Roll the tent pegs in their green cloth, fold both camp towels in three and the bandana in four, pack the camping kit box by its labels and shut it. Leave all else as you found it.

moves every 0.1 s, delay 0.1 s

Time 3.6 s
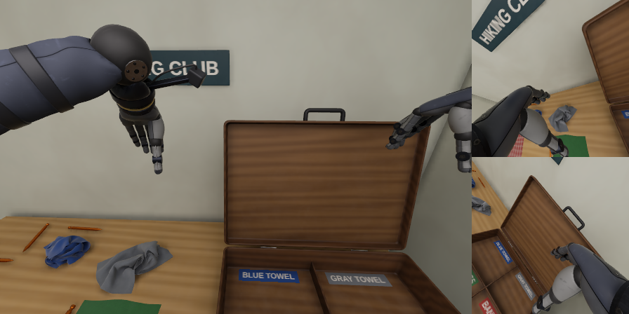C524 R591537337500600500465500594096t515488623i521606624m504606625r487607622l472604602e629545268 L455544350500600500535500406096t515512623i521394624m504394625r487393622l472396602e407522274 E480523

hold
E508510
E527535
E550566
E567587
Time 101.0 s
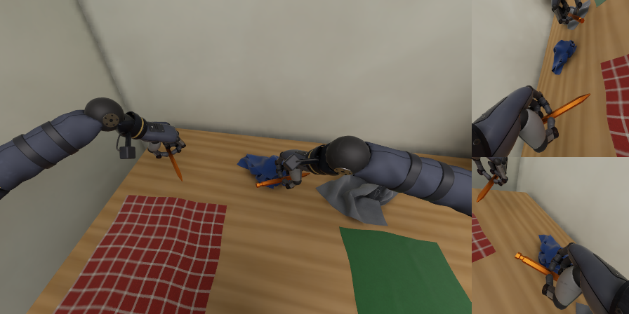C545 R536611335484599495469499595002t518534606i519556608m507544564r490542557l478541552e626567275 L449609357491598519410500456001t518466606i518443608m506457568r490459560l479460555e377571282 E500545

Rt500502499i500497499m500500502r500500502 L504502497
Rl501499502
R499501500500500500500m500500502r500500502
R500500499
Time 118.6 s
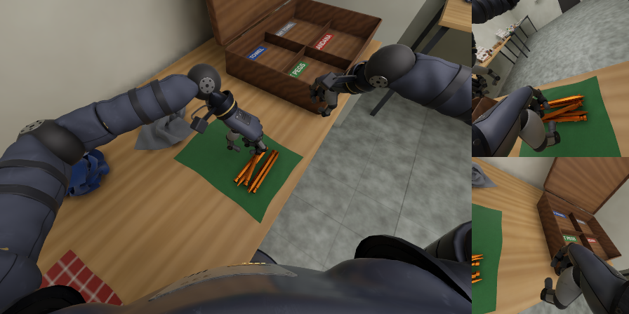C558 R558602357500600500474500597013t517527606i518567607m506544574r490540566l479539559e627555282 L502614325498600494401499514013t517473607i518434608m506457574r490460566l478461559e409574301 E492558

L476488504502485500500
L476489505502485500500
L476489505502485500500
L476488504503485499500
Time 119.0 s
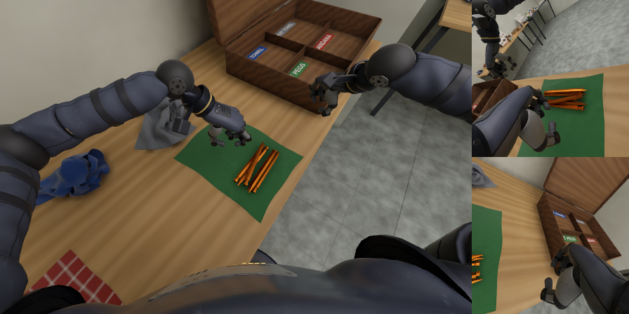C558 R558602357500600500474500597013t517527606i518567607m506544574r490540566l479539559e627555282 L491608328499600497400499491013t517473607i518434608m506457574r490460566l478461559e397571295 E492558

L476488504503485499500
R498499499 L476490503502484500500e478489485
R496497497500498500500 L477492501501484500500
R494496496500497500500 L478494499500483500500
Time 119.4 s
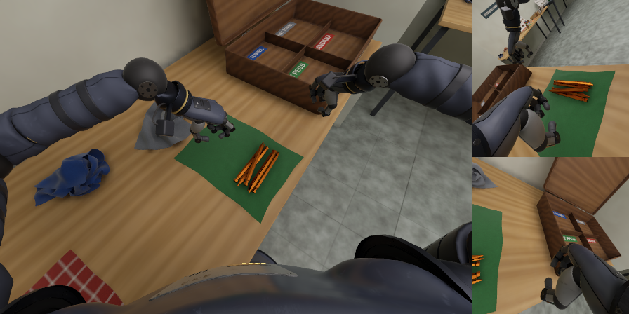C558 R557602356500600500473500596013t517527606i518567607m506544574r490540566l479539559e627555282 L481604329500600500405501468013t517473607i518434608m506457574r490460566l478461559e387568288 E492558

R494495496500497500500 L478495498500483500500
R493495496500497500500 L478494498500483500500
R493496496500497500500 L478494498500483501500
R494496496500497500500 L478495498500483501500
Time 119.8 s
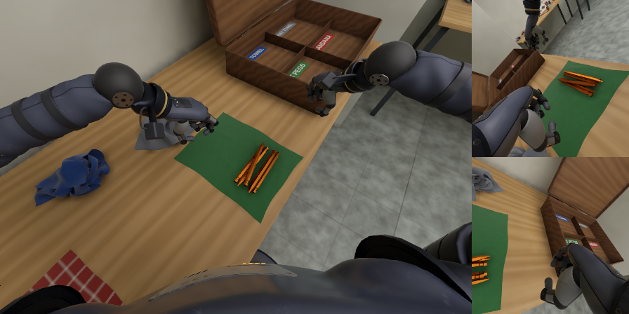C558 R554600354500600500469500595013t517527606i518567607m506544574r490540566l479539559e627555283 L471602328500600501417500444013t517473607i518434608m506457574r490460566l478461559e380566281 E492558

R494496496500497500500 L478495498500483500500
R493495495500497500500 L478494498499483500500
R493495495500497500500 L478494498499484500500
R494496496500497500500 L478494498500484500500
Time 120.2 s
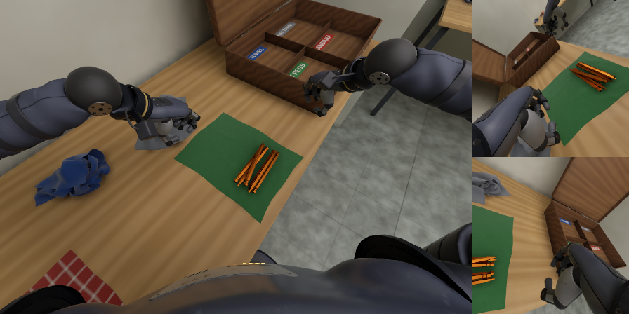C558 R551598352500600500465500594013t517527606i518567607m506544574r490540566l479539559e627555283 L462599327500600500434500425013t517473607i518434608m506457574r490460566l478461559e374564274 E492558

R494496496500498500500 L478495498500483501500
R493496496500498500500 L478495499500483501500
R493496496500497500500 L478494499500483500500
R494496496500497500500 L478494498500483500500
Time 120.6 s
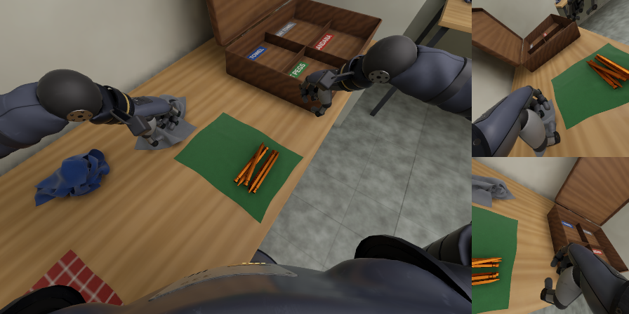C558 R549597351500600500461500592013t517527606i518567607m506544574r490540566l479539559e626555284 L452597327500600500456500410013t517473607i518434608m506457574r490460566l478461559e370562268 E492558

R494495496500497500500 L478494498500483500500
R495496496 L483495498500486500500e496493492
R497498498500499500500 L492498499
L498500500
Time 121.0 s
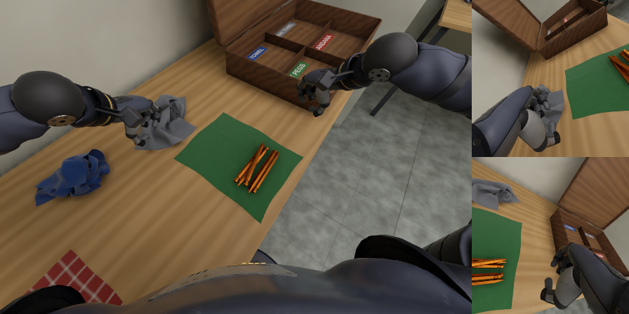C558 R546595349500600500458500591013t517527606i518567607m506544574r490540566l479539559e626555285 L445595326501600500474501403013t517473607i518434608m506457574r490460566l478461559e368560264 E492558

hold
hold
R501498500 L500498500
R501493500e500494500 L500492499e501491501
